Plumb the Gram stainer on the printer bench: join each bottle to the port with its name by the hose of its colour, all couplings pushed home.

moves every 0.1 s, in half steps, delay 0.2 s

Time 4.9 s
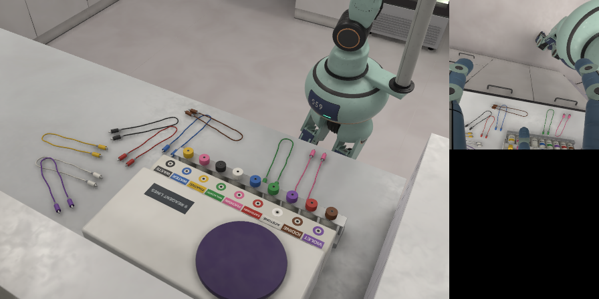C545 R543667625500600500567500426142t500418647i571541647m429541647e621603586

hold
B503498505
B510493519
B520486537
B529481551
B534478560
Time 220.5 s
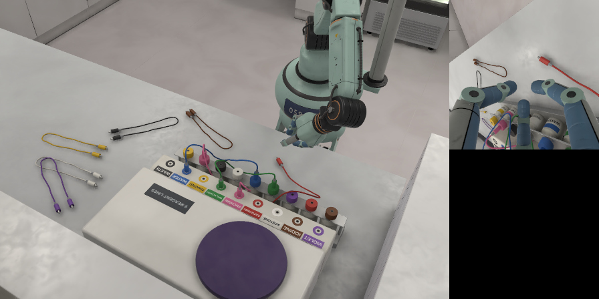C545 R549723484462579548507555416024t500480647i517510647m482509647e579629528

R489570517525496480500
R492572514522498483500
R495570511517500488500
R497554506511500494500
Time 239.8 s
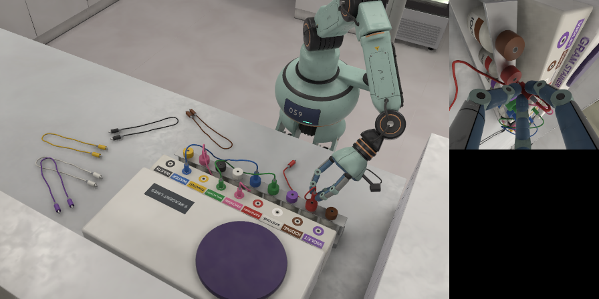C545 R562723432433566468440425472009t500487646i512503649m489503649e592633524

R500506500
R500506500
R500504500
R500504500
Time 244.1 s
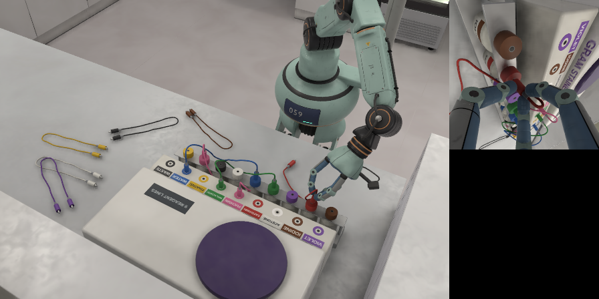C545 R561722431442576472431436467011t500480647i510504645m491504644e589632524

Rm511497494
Ri489498494
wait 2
R499502499
R497504500
R497504500
R496506499
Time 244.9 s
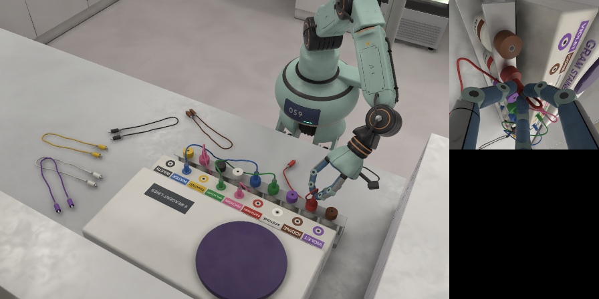C545 R561722431442576472431435467010t500480646i509503644m491502644e589632524

R496510499
R497512500
R499512501
R500514500
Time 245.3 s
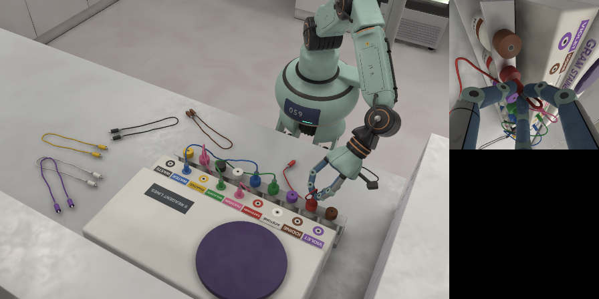C545 R560723431442576472431435467010t500480646i509503644m492503643e589632524

R499516499
R499518499m509496495
R499520499i489496494
R499520499
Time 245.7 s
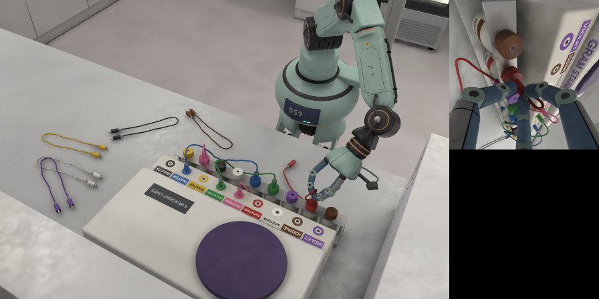C545 R560723431442576472431435467010t500480646i509504644m492504644e589633524

R499518499
R500518500i490495495
hold
hold
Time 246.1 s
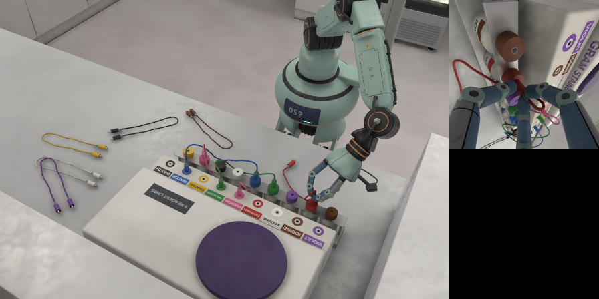C545 R560725431442576472431435468011t500480646i509506644m491506644e589633523

R499516499
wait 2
R499508499
R499502499
R499496499
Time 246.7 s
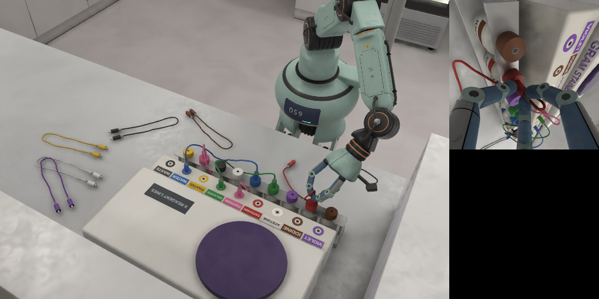C545 R560725431441576472431435468012t500480647i509507644m491506644e589633523

R500492500
R501492501
R501492501m509497495
Rm509498496
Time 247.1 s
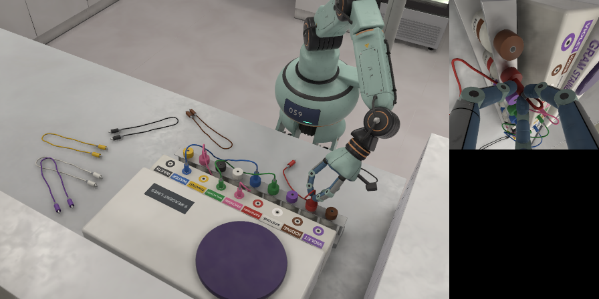C545 R560724431442576472431436467010t500480647i508503644m490503644e589633524

R501494499i491498496m508498496
Ri491498496
R501496501i492498496
hold
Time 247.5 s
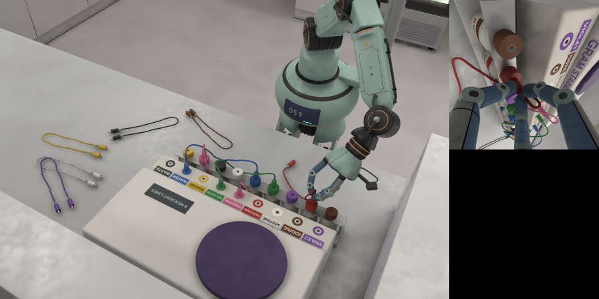C545 R560723431442577472431436467010t500480647i508501644m490501644e589633524

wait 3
R503496503
hold
R503496503
hold
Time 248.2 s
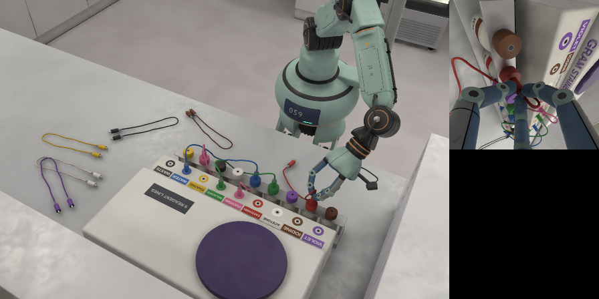C545 R560723431442576472431436467010t500479647i508501644m490500644e589632524

hold
R509490503506498497500i510510503m491509503
R517480505514496494500i512512503m490511503
R524470510520494488500i513513503m489512503
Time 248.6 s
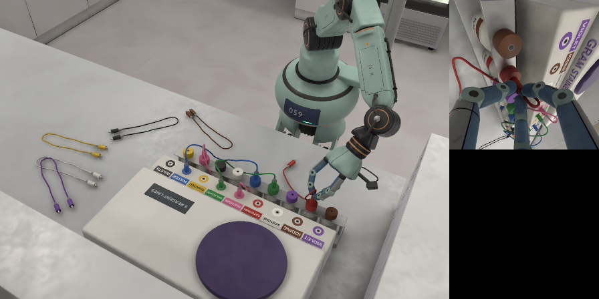C545 R560723431442576472431436467010t500479647i508501644m490500644e589632524

R526466511524492484500i505504501m496505501
R523462511525490480500i500499500m500501500
R519462510522488477500m502498500
R516462510518486476500
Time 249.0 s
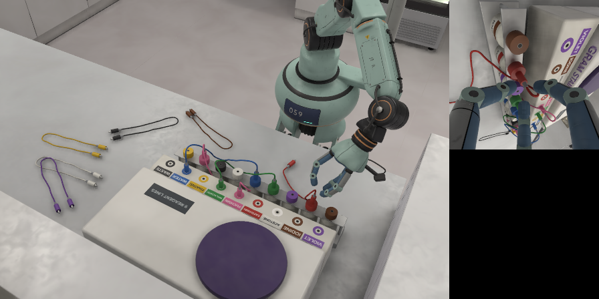C545 R565717433449584480428446456029t500480647i520513647m480512647e589631525

R514464514518486476500
R510468524518486476500
R506476534518484476500m501500500
R505482544518484476500
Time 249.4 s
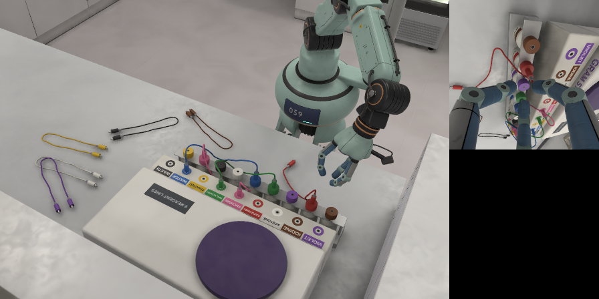C545 R569709436466594489426467442025t500480647i518510646m482510647e586629527

R502486552519486477500
R499494561519488477500
R494500567521490476500
R488508572522492474500
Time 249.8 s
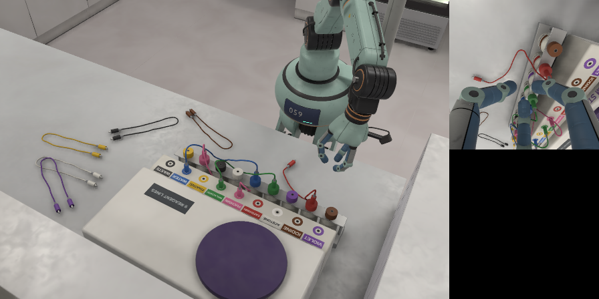C545 R571704446484599500430488430024t500480647i518510646m483510647e583626531

R478516574522494477500
R471524575522498477500
R469528573521502478500
R466534567521506478500
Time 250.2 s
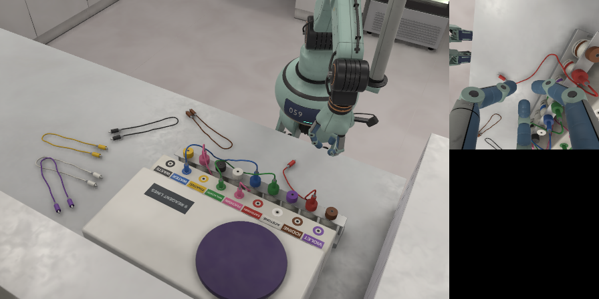C545 R569706461502599514435512425024t500480647i518510646m483510647e578622536

R464538563521508478500
R463546561521508478500
R464554557519508477500
R470566546518508476500
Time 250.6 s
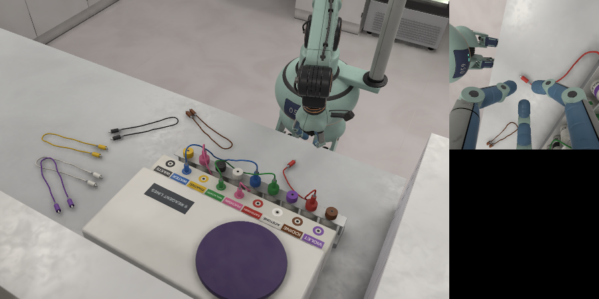C545 R563713477519594528436533431024t500480647i518510646m483510647e571622538

R475576534518506476500
R482580521515504479500
R486582512514504480500
R492578506512504484500
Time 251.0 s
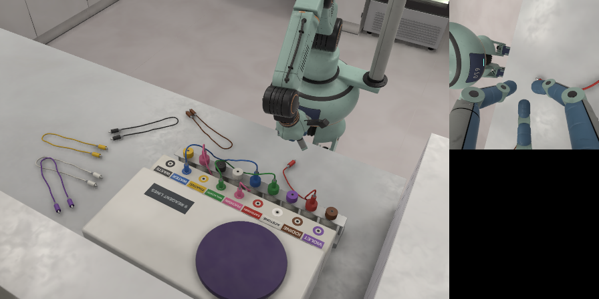C545 R556726488537584539440554440024t500480647i518510646m483510647e561630532

R493570502510502490500
R497554500507500493500
R500536500504500496500
R500518500
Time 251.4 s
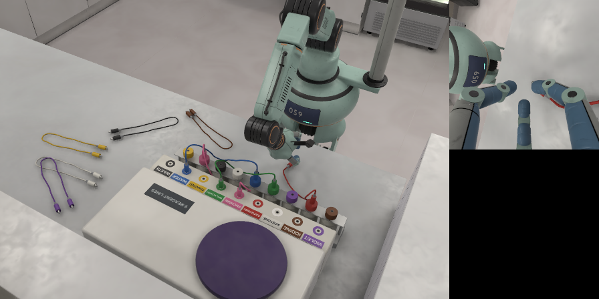C545 R554743489548575546447566448024t500480647i518510646m483510647e554644523

hold
hold
hold
hold
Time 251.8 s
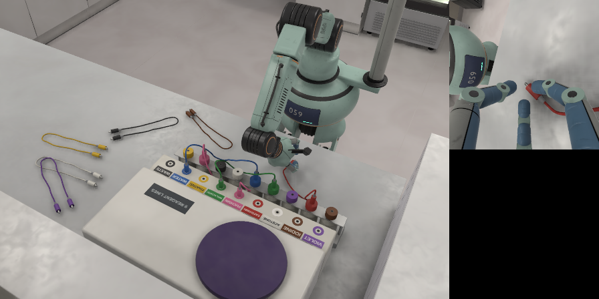C545 R554748489549573547448569449024t500480647i518510646m483510647e552648521

R499502499
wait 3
R500502500
R500504500500498500500
R500506500
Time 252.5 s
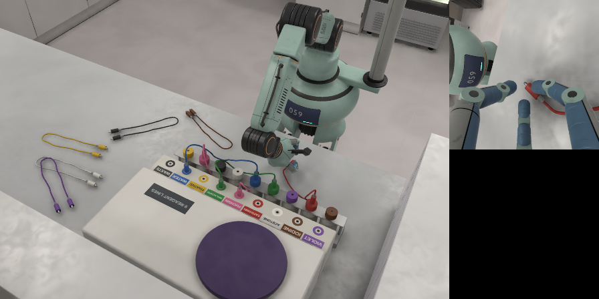C545 R554748489549573547448568449024t500480647i518510646m483510647e552648521

R500510500503498500500
R500512500
R501510499500498500500
R501508499
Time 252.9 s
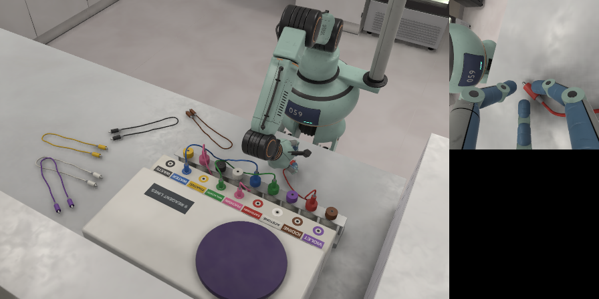C545 R554750489549572549449569449024t500480647i518510646m483510647e552649520

R500508500
R500508500
R500506500
hold
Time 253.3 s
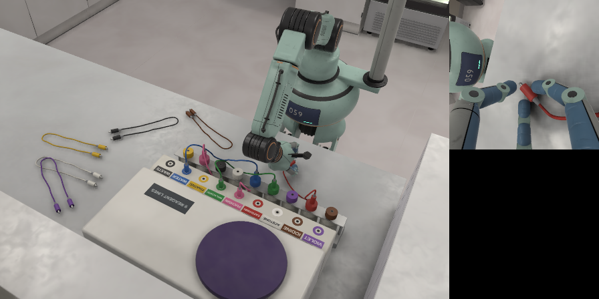C545 R554752489548572549449569448024t500480647i518510646m483510647e552651519

hold
Ri494497501m499501500
Rm506497501
hold
Ri493496499
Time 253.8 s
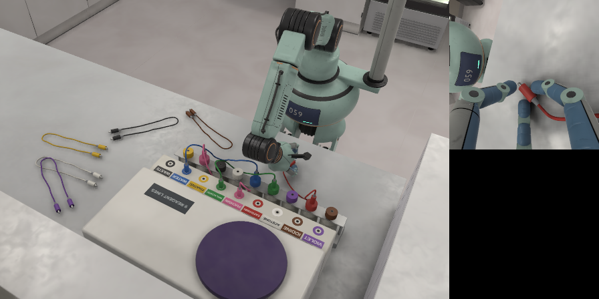C545 R554752489548573549449569448023t500480647i516509647m483510647e552651519

Ri493496499m506497500
Ri493497499m506497500
Ri492497499m507497500
Ri490498497m509498498
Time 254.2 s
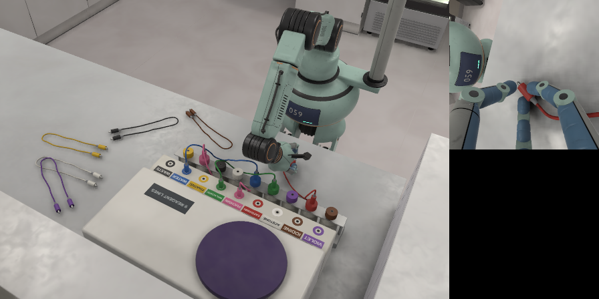C545 R554752489548573549449569448017t500480647i512505648m486507649e552651519

hold
hold
Rt500507500i489497494m510497495
Ri487496494m513496494
hold
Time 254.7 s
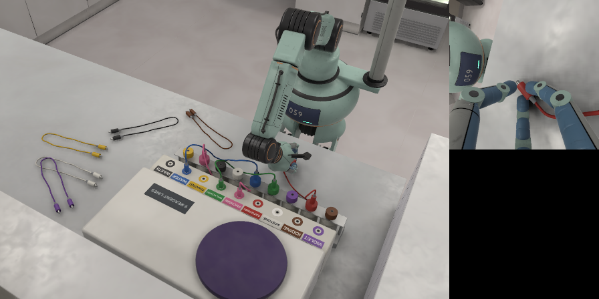C545 R554752489548573549449569448015t500480647i511504649m487505651e552651519

Ri488498495
Ri489499495m513498495
hold
hold
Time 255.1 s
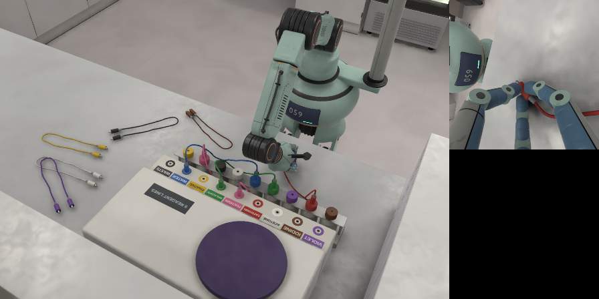C545 R554752489548573549449569448010t500487647i511503649m487504650e552651519

hold
hold
R500498500
R501492501
R501480501497500500500
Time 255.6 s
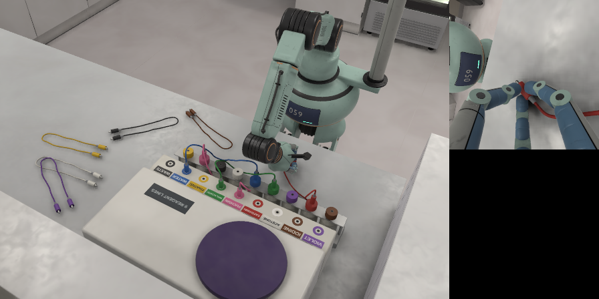C545 R554752489548573549449569448010t500487647i511503649m487504650e552651519

R501466499494500503500
R500442494492500506500
R498422490487498507500
R500412489485498510500
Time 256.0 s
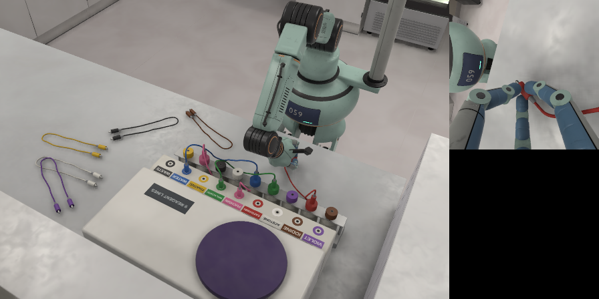C545 R554747489547575547448567446010t500487647i511503649m487504650e553647521

R500412486483498512500
R500412483483498512500
R498412482480498512500
R498414479480498512500
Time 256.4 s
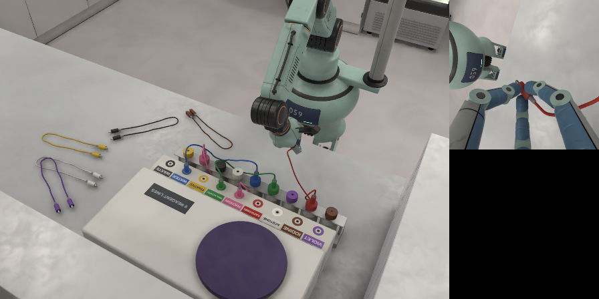C545 R554728486540583538444555438010t500487647i511503649m487504650e558633530

R497414477480498512500
R497416475479498513500
R497418472479500516500
R495418468479500516500
